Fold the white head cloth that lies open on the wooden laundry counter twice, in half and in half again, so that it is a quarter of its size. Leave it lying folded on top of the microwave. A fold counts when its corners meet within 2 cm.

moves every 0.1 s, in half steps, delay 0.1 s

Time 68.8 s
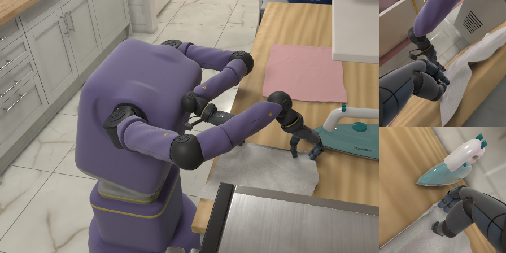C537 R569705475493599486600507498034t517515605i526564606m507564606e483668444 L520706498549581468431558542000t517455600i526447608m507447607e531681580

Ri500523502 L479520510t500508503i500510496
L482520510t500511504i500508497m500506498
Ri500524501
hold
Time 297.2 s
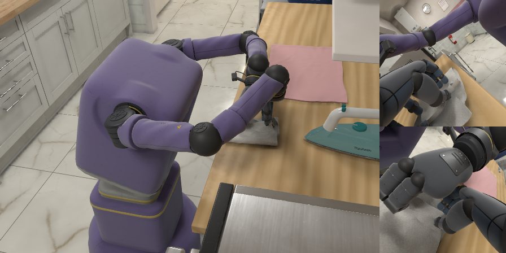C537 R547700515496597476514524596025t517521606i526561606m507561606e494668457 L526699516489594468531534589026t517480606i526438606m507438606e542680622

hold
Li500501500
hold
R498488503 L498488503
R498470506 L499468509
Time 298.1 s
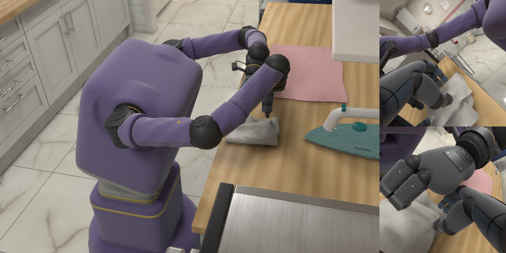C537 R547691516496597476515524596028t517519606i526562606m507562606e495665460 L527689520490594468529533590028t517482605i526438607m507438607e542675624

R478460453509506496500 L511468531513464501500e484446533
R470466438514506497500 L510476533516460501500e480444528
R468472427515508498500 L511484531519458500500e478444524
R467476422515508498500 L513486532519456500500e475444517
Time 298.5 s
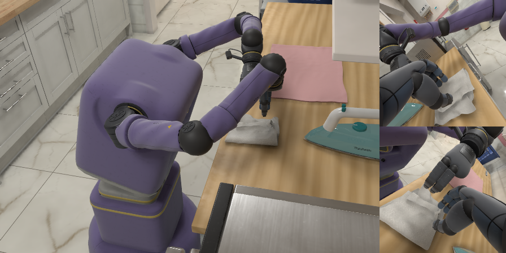C537 R541683503497599487520514597028t517519606i526562606m507562606e485663448 L530683527497598479499521598028t517482605i526438607m507438607e537660631

R467478425514508497500 L514486530518458502500e474448514
R468480427514506497500 L511486531518458502500e476454508
R470480438512506496500 L509486527514462500500e479462503
R477486454508504498500 L508490521512470500500
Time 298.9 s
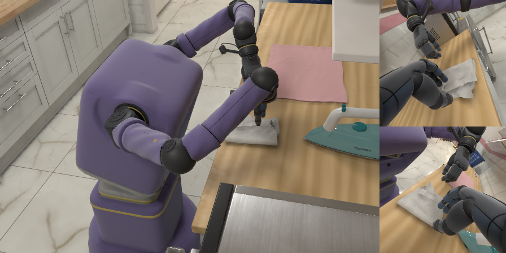C537 R535679489499600496525504597028t517519606i526562606m507562606e477666439 L533681533501599490472510595028t517482605i526438607m507438607e532651634

R487490473506502499500 L505494515509482501500
R495494490
L499496502500498500500
R499498502
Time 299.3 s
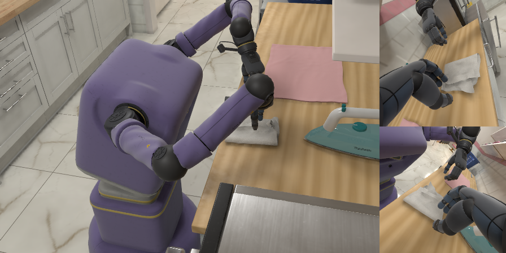C537 R533678484500600500527500596028t517519606i526562606m507562606e472668435 L534680535501600495461505592028t517482605i526438607m507438607e530647634

hold
R494506506i500499500 L497500498500494500500
R484522514497500501500 L495504490500478500500
R478536517496500502500 L492510479502462501500
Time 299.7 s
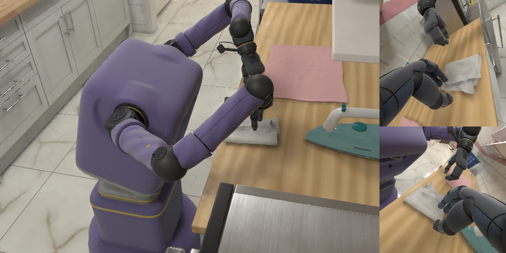C537 R533679485500600499527500596028t517519606i526562606m507562606e471668434 L534681535501600495457505590028t517482605i526438607m507438607e530646633

R474544519496502502500 L489512472502450501500e477460450
R475548520496502502500 L491514470502446501500e472458440
R479544518494500501500 L491514470502444501500e472464432
R485540516 L491514470501444503500e482482427
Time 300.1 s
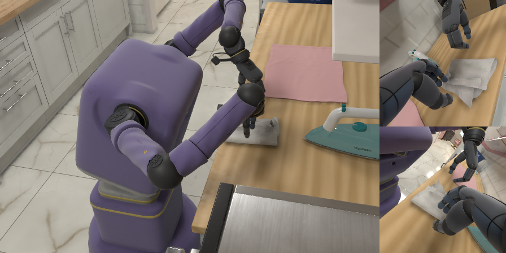C537 R527689488499600496527504596028t517519606i526562606m507562606e468672431 L533684529502600498427503568028t517482605i526438607m507438607e525638623

R487536513 L491512470501444503500e492500424
R490534512 L492516469501444503500e499516419
R492530512499500502500 L492518469501446503500e493516417
R495526508 L491522470502450501500e487514420
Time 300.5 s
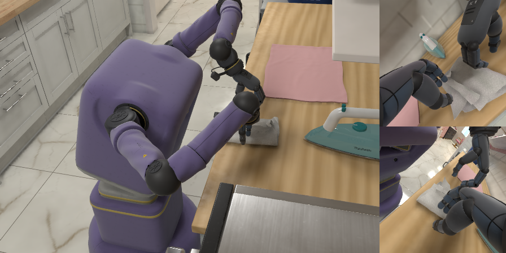C537 R525699491498600495527506596028t517519606i526562606m507562606e467676430 L531688521500600500404500527028t517482605i526438607m507438607e521637603

R495520508498500499500 L491530470500458500500e494526427
R496518507 L491538473500470500500e507540440
R500516504 L492540479500484500500e517546459
R500512504 L494536487500492500500e519546470
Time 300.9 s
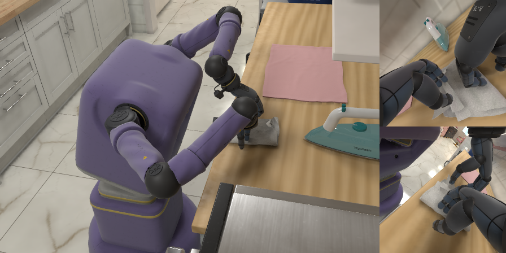C537 R525703492498600494527506596028t517519606i526562606m507562606e466678429 L530695515500600501400500504028t517482605i526438607m507438607e520641592

R500510504 L494534494e521542485
R498508503 L497524498e519534493
L497510501e512522496
Rm500501501
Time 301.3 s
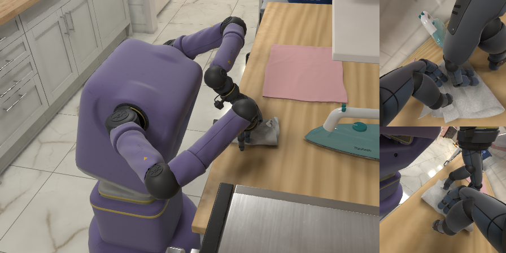C537 R525705492499600495527506596027t517519606i526561606m507561606e466679429 L529702513500600501400500502028t517482605i526438607m507438607e524650587

Ri500501501
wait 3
L500496504
Ri500502501
Rm500502501
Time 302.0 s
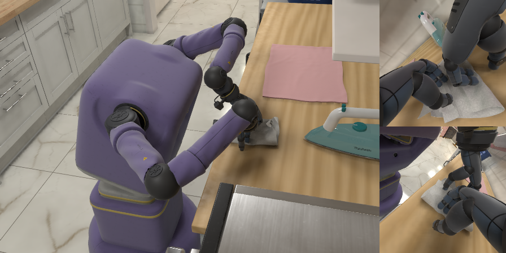C537 R525705492499600495527505596027t517519606i526561606m507561606e466679429 L529702513500600501400500502028t517482605i526438607m507438607e524650587

L499498502
hold
Ri500502501m500502501
L500504504
L500510507
L500510507
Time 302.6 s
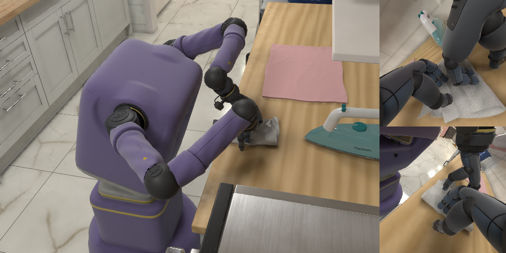C537 R525705492499600495527505596027t517519606i526561606m507561606e466679429 L529703514500600501400500502028t517482605i526438607m507438607e525651587

L500506504
Ri500502501m500502501 L500504504
Li500499500
Lm500499500
hold
hold
Lt500501500
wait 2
L501504506m500499501
L501504510500496500500t499500501i500499501
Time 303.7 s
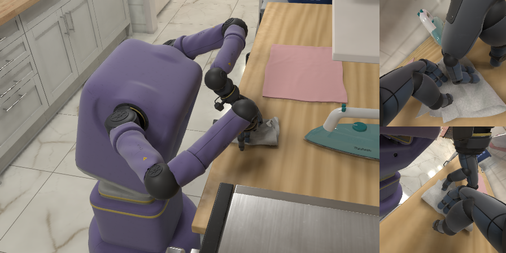C537 R525704492499600495527505596027t517519606i526561607m507561607e466679429 L530704514500600500400500502028t517482605i526438606m507438606e525651588

L503504514500492500500
Ri500503501 L504504519500492500500
Rm500502501 L507504523500492500500
L507504523502492501500
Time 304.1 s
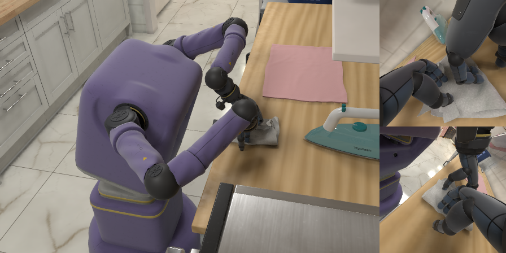C537 R525704492499600495527505596027t517519606i526561607m507561607e466679429 L530703517500600500400500497029t518482606i526438607m507438607e526651590

Ri500502501 L505504522502492501500
L506504520500492500500t498500499
L505504518500492500500
Lt497500499
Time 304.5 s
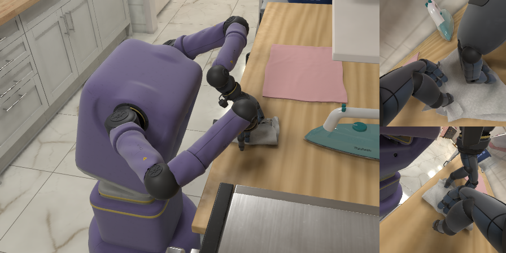C537 R525704492499600495527505596028t517519606i526562607m507562607e466679429 L532703520500600500400500492029t518482606i526438607m507438607e527651592

Ri500502500m500502500
Lm500499500
Li500500499
L500504507
L501504510503498499500i500499500m500499500
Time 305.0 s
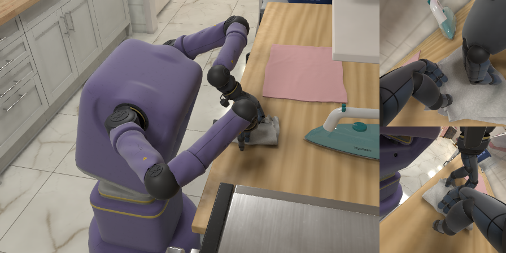C537 R525705492499600495527505596028t517519606i526562606m507562606e466679429 L532704521500600500400500490028t516482605i526438607m507438607e527651592

Ri500501501m500501501 L502504515503496499500t500499500
L504504519500496500500
L506504520500496500500
L506504520500496500500
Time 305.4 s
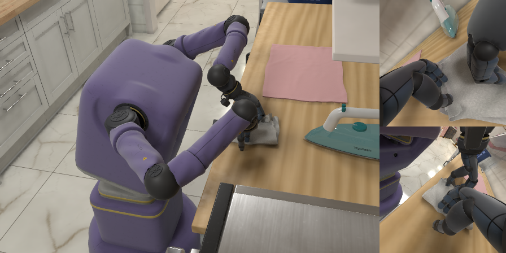C537 R525704492499600495527505596028t517519606i526562607m507562607e466679429 L532704523500600500401500488028t517482605i526438606m507438606e528651593

L505504518502496501500
L505504518502496501500t498499501
L505504515501496498500
hold
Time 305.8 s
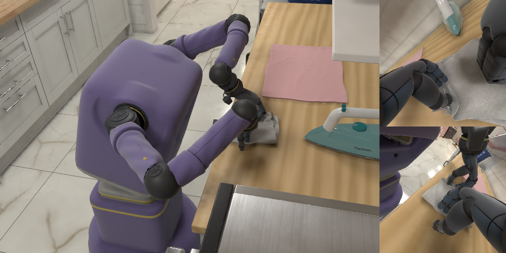C537 R525704492499600495527505596028t517519606i526562607m507562607e466679429 L534704526500600500401499485028t517482606i526438606m507438606e529651596

hold
Ri500500501m500500501
Ri500499500m500499500 Lt498499499m500499500
L500506507m500500501
L502504511m500500501
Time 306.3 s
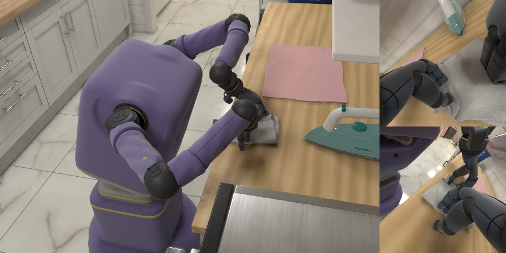C537 R525704492499600495527505596028t517519606i526562607m507562607e466679429 L534704526500600500401500485029t518482606i526438606m507438606e529651596

L502504515t497499499m500500501
L503504518m500499500
L503504518m500499500
L504504517
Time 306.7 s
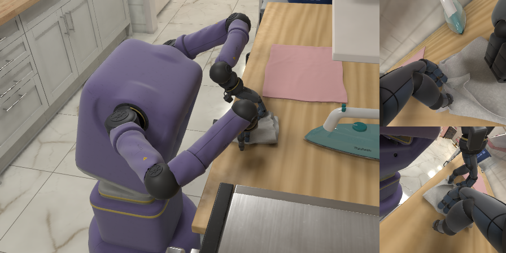C537 R525704492499600495527505596027t517519606i526561607m507561607e466679429 L535704529500600500401500485028t517482605i526438607m507438607e529651598

L503504514t497499500
hold
Li500498500
hold
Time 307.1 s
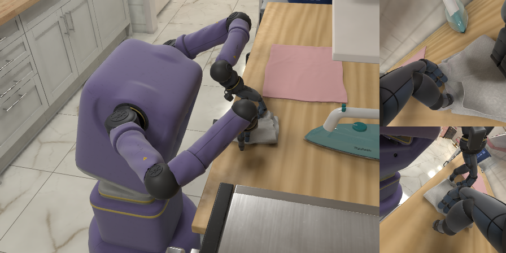C537 R525704492499600495527505596028t517519606i526562607m507562607e466679429 L535704530500600499401500485029t518483605i526438606m507438606e530650599

Lt495498500
L501504506502500501500
Lt495497500
hold
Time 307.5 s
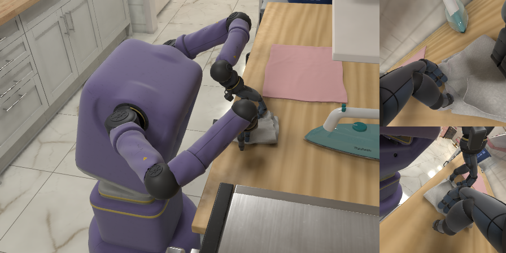C537 R525704492499600495527505596028t517519606i526562607m507562607e466679429 L535704530500600500401500485029t518483606i526437606m507437606e530651599

Rm500499500
Lt494497499
Ri500499500
L499498502500500500500
L499496502
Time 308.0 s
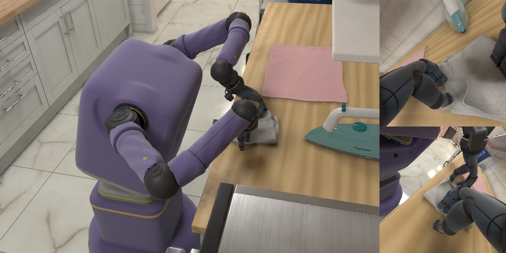C537 R525704492499600495527505596028t517519606i526562607m507562607e466679429 L535703529499600499401499485028t516481606i526437606m507437606e530651599

L500496504501500498500m500501500
Ri500499500m500499500 L500484507i500501500m500501500
L504470509t500500501
L506460513t503501500
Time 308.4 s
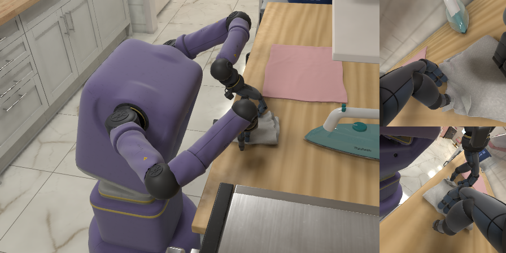C537 R525705492499600495527505596027t517519606i526561606m507561606e466679429 L535700531500600500401500485026t512480605i526438606m507438606e529649600

L505458515t504502500
L504466512t504502500e492482512
L502476508e490482508
L500488504e493490503
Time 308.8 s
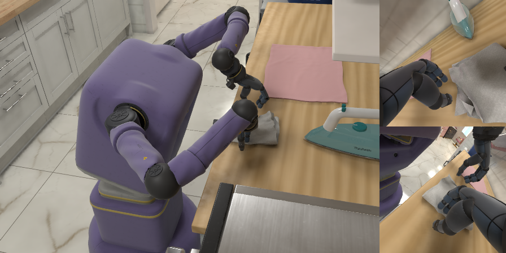C537 R525705492499600495527505596027t517519606i526561606m507561606e466679429 L537694533500600500401500484028t516481605i526438606m507438606e528646603

L501496503
hold
Ri500501501m500501501
hold
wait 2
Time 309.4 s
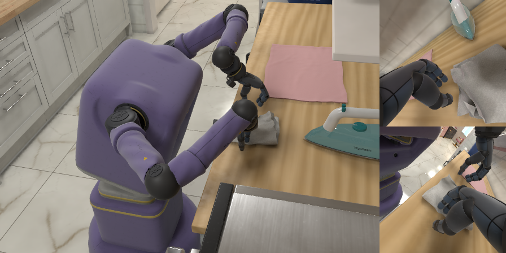C537 R525704492499600495527505596027t517519606i526561607m507561607e466679429 L537693533500600500401500485028t517482605i526438606m507438606e527644604

L497500501
hold
hold
Ri500501500m500501500 L496498502502514501500
L492496502501530503500
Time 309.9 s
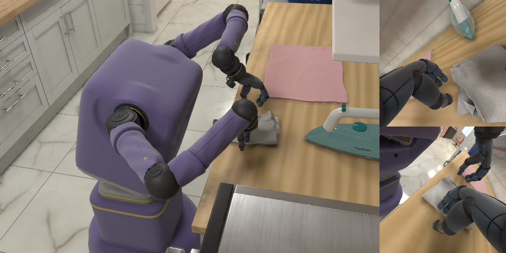C537 R525704492499600495527505596027t517518606i526561607m507561607e466679429 L536693533500600500401500486028t517482605i526438606m507438606e527645604

Ri500502500 L488494504501542503500
Rm500502501 L486494503501550503500
L486494503501554506500
L485496502501556506500
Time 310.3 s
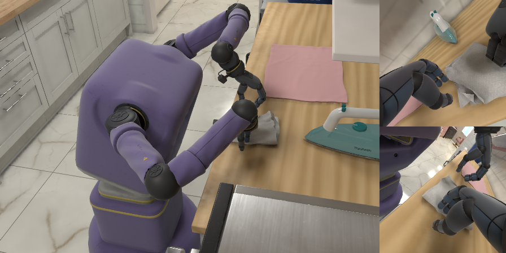C537 R525705492499600495527505596027t517518606i526561606m507561606e466679429 L533692533497600502403496524028t517482605i526438606m507438606e531648612

L485498502502556504500e517522537
Ri500502501 L483498501502554504500e512518529
L481498500502554504500
L478502500502554504500
